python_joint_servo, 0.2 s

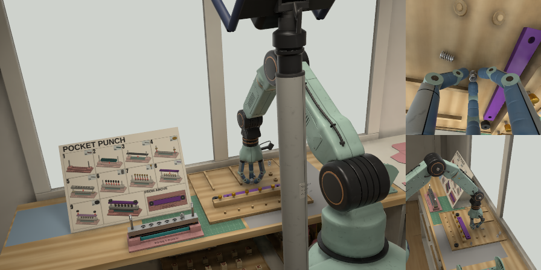R joints 7 45 91 0 40 -157, 550 -65 29, 0 0 -100, -87 50 0, 19, tips 0 -18 146, 15 9 147, -16 9 147. Torso joints 322. Base. Camera -601 646 787, 84 -38 -38, -44 -90 -7
arm.servo_j([0.115, 0.782, 1.589, 0.008, 0.703, -2.739])
arm.gripper.move(0.019)
arm.move_thumb(0.000, -0.018, 0.146)
arm.move_index(0.015, 0.009, 0.147)
arm.move_middle(-0.016, 0.009, 0.147)
torso.move(0.322)
base.move(0.000, 0.000, 0.000)

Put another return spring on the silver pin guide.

arm.gripper.move(0.010)
arm.move_thumb(0.000, -0.013, 0.146)
arm.move_index(0.010, 0.006, 0.147)
arm.move_middle(-0.011, 0.007, 0.147)
